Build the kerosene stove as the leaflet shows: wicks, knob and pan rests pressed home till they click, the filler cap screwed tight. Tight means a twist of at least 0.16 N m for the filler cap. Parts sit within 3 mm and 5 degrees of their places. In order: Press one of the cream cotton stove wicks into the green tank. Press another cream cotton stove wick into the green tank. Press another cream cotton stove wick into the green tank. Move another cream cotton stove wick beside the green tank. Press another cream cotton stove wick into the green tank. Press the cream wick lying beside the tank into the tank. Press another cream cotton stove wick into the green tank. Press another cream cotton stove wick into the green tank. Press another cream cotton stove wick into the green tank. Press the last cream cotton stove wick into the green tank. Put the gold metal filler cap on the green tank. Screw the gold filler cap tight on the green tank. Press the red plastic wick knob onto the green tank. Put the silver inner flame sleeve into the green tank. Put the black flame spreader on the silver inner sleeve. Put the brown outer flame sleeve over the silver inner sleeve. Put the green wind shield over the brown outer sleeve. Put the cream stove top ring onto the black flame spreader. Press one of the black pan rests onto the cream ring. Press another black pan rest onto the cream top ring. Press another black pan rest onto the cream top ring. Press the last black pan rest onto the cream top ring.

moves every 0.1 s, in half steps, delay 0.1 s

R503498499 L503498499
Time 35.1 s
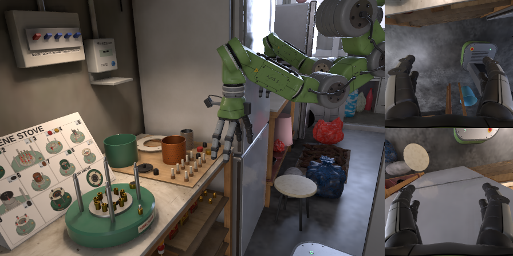C519 R600578607498600495443495418126t518426647i518574647m482574647r482426647e645542551 L527577430501600498562500578126t518574647i518426647m482426647r482574647e597542447

B500500496
B500500485
B500500471
B500500457
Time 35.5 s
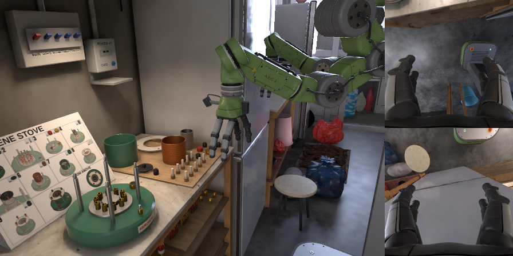C519 R605578609498600495439495421126t518426647i518574647m482574647r482426647e648542551 L525577435501600498565500576126t518574647i518426647m482426647r482574647e596542450

R502500501 B500500445
B500500435
B500500429
B500500426
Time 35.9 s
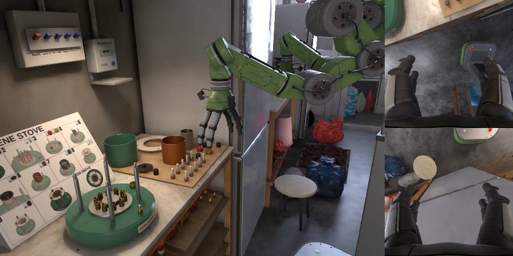C519 R630578615497600496426495433126t518426647i518574647m482574647r482426647e661542551 L519577459501600498578500562126t518574647i518426647m482426647r482574647e592542460

L501500498 B500500427
B500500430
B500500437
B500500447
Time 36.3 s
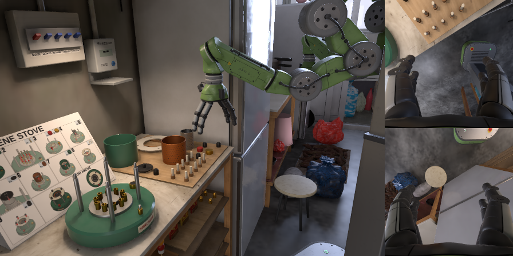C519 R656578617496600496415495448126t518426647i518574647m482574647r482426647e673542548 L518577483501600498588500547126t518574647i518426647m482426647r482574647e589542470

B500500459
B500500472
B500500486
B502505497
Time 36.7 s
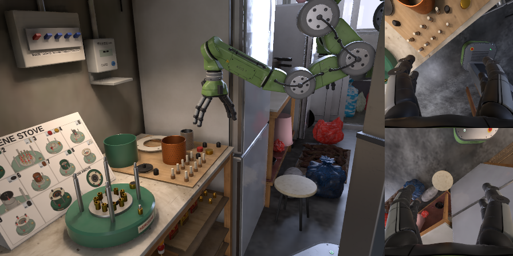C519 R671578615496600497409495458126t518426647i518574647m482574647r482426647e682542544 L519577498500600498593501537126t518574647i518426647m482426647r482574647e589542478

B505516501
B508529501
B512540500
B515549500
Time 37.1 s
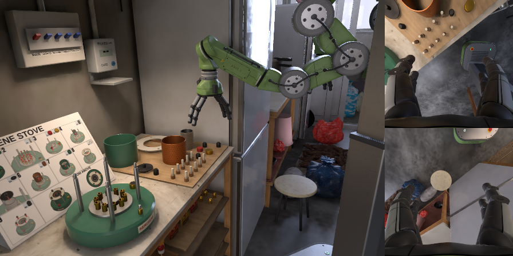C519 R664579614495600497409494458126t518426647i518574647m482574647r482426647e676542543 L512576497500600498593501537126t518574647i518426647m482426647r482574647e582542477

B517555500
B517557500
B517555500
B515550500
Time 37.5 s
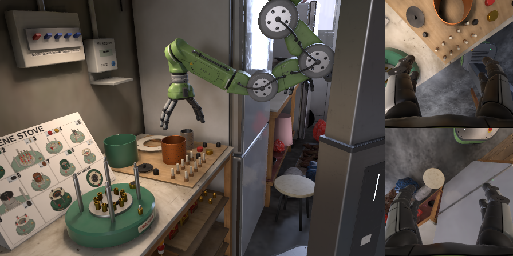C519 R634578610496600497409495458126t518426647i518574647m482574647r482426647e646542539 L482577493501600498593500537126t518574647i518426647m482426647r482574647e553542473

B513542499
B510532499
B506519500
hold
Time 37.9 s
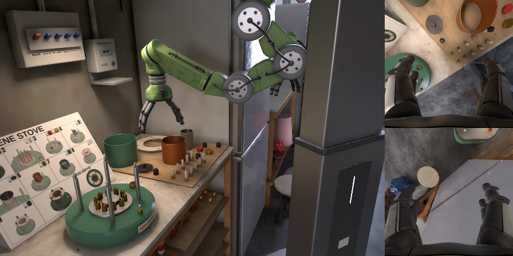C519 R619578608496600497409496458126t518426647i518574647m482574647r482426647e631542537 L467577491501600498593500537126t518574647i518426647m482426647r482574647e538542471

hold
hold
hold
hold
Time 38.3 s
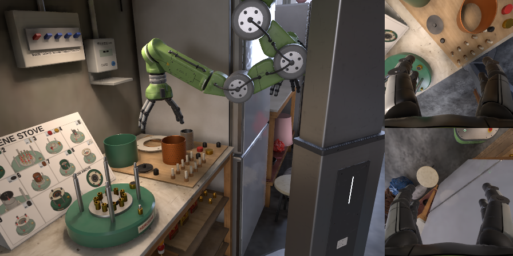C519 R622578608495600497409495458126t518426647i518574647m482574647r482426647e631542537 L470576492500600498593501537126t518574647i518426647m482426647r482574647e538542471

hold
hold
hold
hold
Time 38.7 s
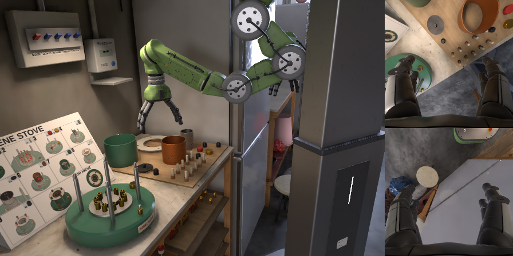C519 R620578608496600497409495458126t518426647i518574647m482574647r482426647e631542537 L468577491501600498593500537126t518574647i518426647m482426647r482574647e538542471

hold
hold
hold
hold
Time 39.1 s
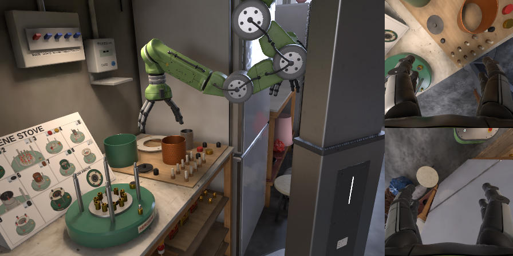C519 R620578608496600497409495458126t518426647i518574647m482574647r482426647e631542537 L469577491500600498593500537126t518574647i518426647m482426647r482574647e538542471

hold
hold
hold
hold
hold
